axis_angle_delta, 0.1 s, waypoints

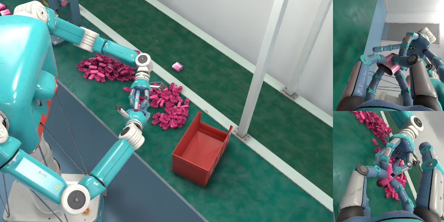R 441 73 144, 2 92 -40, 100 -3 0, 10, tips 0 -12 113, 76 0 121, 0 11 114, -83 0 119. L 442 98 123, -6 -97 -25, 70 -22 68, 21, tips 0 16 122, 17 0 122, 0 -18 123, -18 0 123. Camera 539 -938 1376, 1 64 -77, 100 2 3

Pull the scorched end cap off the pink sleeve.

right position: 0.3 -1.0 0.2; rotation: 0.93 -0.25 -0.27 1.9; gripper: 0.0; thumb: 0.0 2.1 -2.0; index: 0.0 0.0 0.0; middle: 0.0 -3.0 -3.2; ring: -0.2 0.0 -0.1
left position: 0.3 1.2 -0.5; rotation: 0.86 0.24 0.45 1.0; gripper: 0.7; thumb: 0.0 -2.7 -1.9; index: -3.5 -0.2 -2.8; middle: 0.0 3.7 -3.0; ring: 3.7 0.0 -3.0
